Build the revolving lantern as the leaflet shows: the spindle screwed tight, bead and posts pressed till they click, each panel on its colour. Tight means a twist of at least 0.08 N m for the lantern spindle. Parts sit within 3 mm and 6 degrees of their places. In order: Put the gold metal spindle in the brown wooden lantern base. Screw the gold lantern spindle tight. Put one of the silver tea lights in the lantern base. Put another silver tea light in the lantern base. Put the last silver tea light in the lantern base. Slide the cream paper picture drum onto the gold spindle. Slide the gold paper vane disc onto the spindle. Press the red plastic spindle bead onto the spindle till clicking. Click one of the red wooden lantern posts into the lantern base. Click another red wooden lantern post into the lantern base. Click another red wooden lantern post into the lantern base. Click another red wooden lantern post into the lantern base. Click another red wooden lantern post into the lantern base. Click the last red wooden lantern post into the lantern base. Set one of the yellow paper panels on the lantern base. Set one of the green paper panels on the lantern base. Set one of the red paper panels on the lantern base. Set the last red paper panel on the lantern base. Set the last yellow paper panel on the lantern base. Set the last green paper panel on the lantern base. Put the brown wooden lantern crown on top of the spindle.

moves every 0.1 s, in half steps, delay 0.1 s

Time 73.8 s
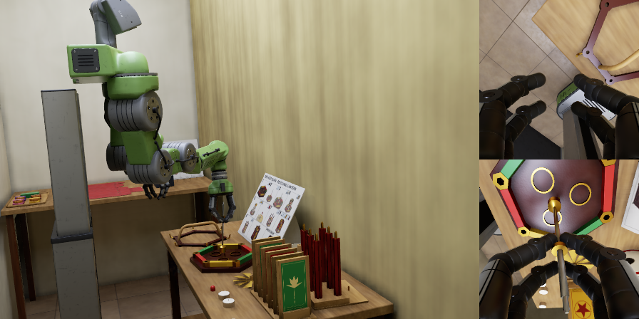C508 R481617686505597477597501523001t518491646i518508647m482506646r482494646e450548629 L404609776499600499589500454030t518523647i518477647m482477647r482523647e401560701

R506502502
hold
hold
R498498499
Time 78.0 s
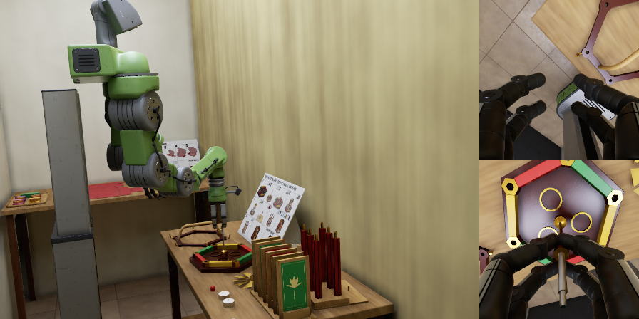C508 R476622692500600500482500402000t519494645i518505646m482506646r482494646e447566620 L405609776499600499589500454030t518523647i518477647m482477647r482523647e401560701

R495502514500612503500
R498500513502612501500
R501500513500612500500t500507497
R505498513500612500500
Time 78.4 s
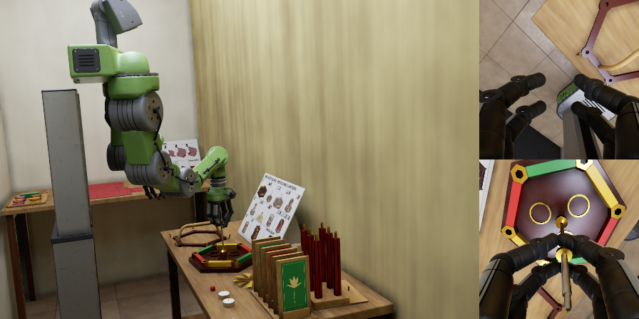C508 R478623694500600500415500447000t519493645i518504645m482506646r482494646e448567623 L404609776499600499589500454030t518523647i518477647m482477647r482523647e401560701

R508498510502610501500
R510498507503610500500
R512498504501612498500
R514498500500612500500
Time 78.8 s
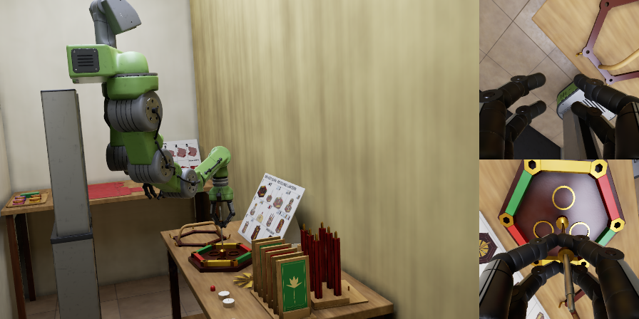C508 R480623695500600500403500525000t519493645i518504645m482506646r482494646e450569625 L404609776499600499589500454030t518523647i518477647m482477647r482523647e401560701

R515496496501612498500
R516496494501612498500
R514498490501612498500
R515496489501612498500
